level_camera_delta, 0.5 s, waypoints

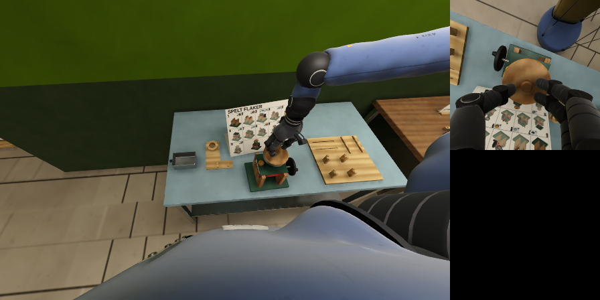R 237 616 405, 0 100 0, -93 0 -37, 35, tips 0 -28 175, 15 29 177, -15 29 177. Base. Camera 893, 0 84 54, 100 0 0

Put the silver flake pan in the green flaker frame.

R500474500500500500525t500487501i500511501m500511501 B500500500
